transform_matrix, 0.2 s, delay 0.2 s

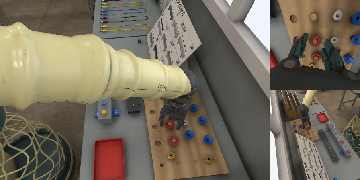R 761 -493 47, 0 1 -100, 68 -74 0, 51. Camera 485 -692 668, 31 52 -80, 84 -54 -3
matrix: 0.736 0.677 0.003 0.761 0.677 -0.736 0.008 -0.493 0.007 -0.004 -1.000 0.047; gripper: 0.051

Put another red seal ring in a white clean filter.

matrix: 0.737 0.676 0.002 0.761 0.676 -0.737 0.003 -0.493 0.003 0.000 -1.000 0.043
